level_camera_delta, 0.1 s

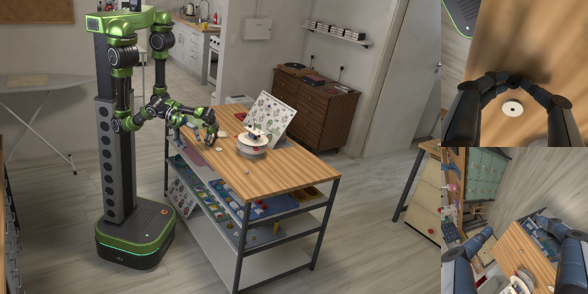R -75 768 1480, 56 78 -29, -75 62 22, 72, tips 0 -45 145, 12 44 147, -12 44 147. L 29 1075 2064, -4 100 -5, 63 7 77, 18, tips 0 18 144, 12 -17 145, -12 -18 145. Base. Camera 1093, 4 47 88, 100 -9 0

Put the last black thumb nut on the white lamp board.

R500500500500500500501t500500500i500500500m500500500 L500500500500500500482t500472484i500524489m500525490 B500500500
